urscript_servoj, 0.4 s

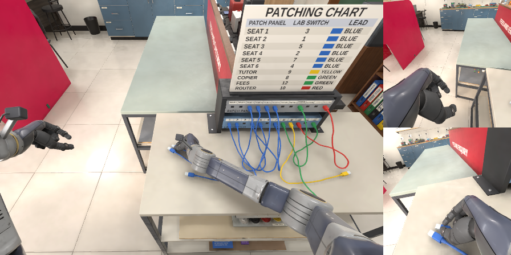R joints 14 41 -79 65 -5 -36 118, 609 62 841, 28 65 -71, 92 -39 0, 0, tips 16 37 124, 16 55 125, 6 43 74, -10 41 66, -21 39 60. L joints 71 33 -33 114 45 -94 31, 456 370 1063, 28 -45 -85, -85 -53 0, 15, tips 15 -26 124, 15 -68 126, 6 -43 74, -10 -40 66, -21 -39 60. Torso joints 633. Base. Head 0 47. Camera 113 1 1494, 68 0 -73, 0 -100 0
servoj([0.2498, 0.7209, -1.3795, 1.1303, -0.0846, -0.6199, 2.0521]) # right
rq_move(255) # right
set_thumb([0.016, 0.037, 0.124]) # right
set_index([0.016, 0.055, 0.125]) # right
set_middle([0.006, 0.043, 0.074]) # right
set_ring([-0.010, 0.041, 0.066]) # right
set_little([-0.021, 0.039, 0.060]) # right
servoj([1.2369, 0.5785, -0.5780, 1.9849, 0.7785, -1.6410, 0.5368]) # left
rq_move(215) # left
set_thumb([0.015, -0.026, 0.124]) # left
set_index([0.015, -0.068, 0.126]) # left
set_middle([0.006, -0.043, 0.074]) # left
set_ring([-0.010, -0.040, 0.066]) # left
set_little([-0.021, -0.039, 0.060]) # left
set_torso([0.633])
set_base([0.000, 0.000, 0.0000])
set_head([-0.0006, 0.8203])

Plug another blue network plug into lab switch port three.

servoj([0.1604, 0.7754, -1.3358, 1.0130, -0.0427, -0.5757, 2.0566]) # right
set_thumb([0.016, 0.053, 0.118]) # right
set_index([0.019, 0.040, 0.119]) # right
set_middle([0.007, 0.043, 0.069]) # right
set_ring([-0.010, 0.040, 0.061]) # right
set_little([-0.020, 0.039, 0.055]) # right
servoj([1.2357, 0.5795, -0.5784, 1.9830, 0.7779, -1.6401, 0.5374]) # left
rq_move(214) # left
set_thumb([0.015, -0.025, 0.124]) # left
set_middle([0.006, -0.043, 0.075]) # left
set_base([0.000, 0.000, 0.0001])
set_head([-0.0035, 0.8187])
